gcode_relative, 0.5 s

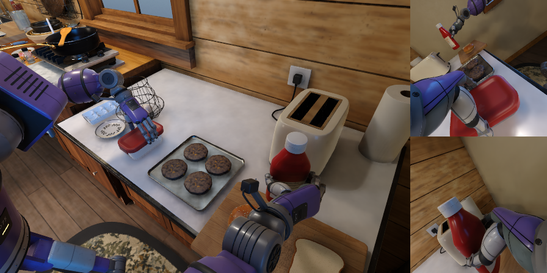R 675 16 191, 13 90 -42, 99 -13 2, 69, tips 15 6 125, 20 90 125, 3 90 126, -13 85 122. L 273 389 63, 2 -3 -100, -69 72 -3, 94, tips 14 7 124, 21 -103 125, 4 -101 125, -12 -101 122. Camera 484 -301 613, 3 76 -65, 99 -10 -7

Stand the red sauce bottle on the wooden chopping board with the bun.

T1 G91 G1 X16.3 Y-32.2 Z-21.5 A-1.4 B0.4 C-0.3 S54.7
T2 G91 G1 X-0.3 Y0.4 Z6.5 A0.0 B0.0 C0.0 S96.0
T2 M100 (thumb) -2.4 53.4 1.9
T2 M100 (index) 1.2 -27.3 -4.2
T2 M100 (middle) -0.6 -19.2 -0.3
T2 M100 (ring) -0.5 -7.2 -1.1
